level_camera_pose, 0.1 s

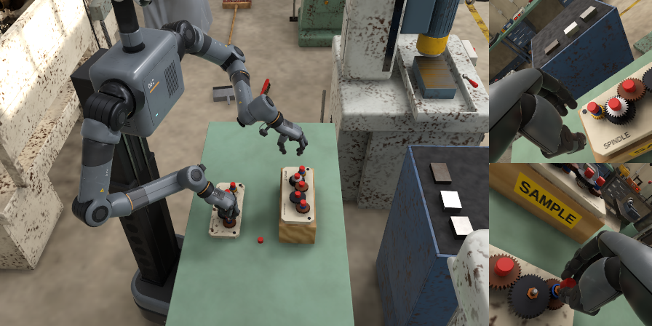R -126 1279 1043, 4 100 -1, 97 -4 -25, 10, tips 16 32 123, 24 58 124, 6 59 124, -14 42 56. L 116 1135 1212, 0 100 0, -100 0 4, 36, tips 17 -20 123, 26 -73 125, 6 -73 124, -13 -41 66. Base. Camera 1358, -4 70 71, 100 5 0
R468820511504600499597496475010t500500500i500500500m500500500r500500500 L529784553500600500400500504036t500500500i500500500m500500500r500500500 B500500500

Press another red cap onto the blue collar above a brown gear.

R469821511504600497597495475001t503525491i499486494m500488494 L529784553500600500400500504037
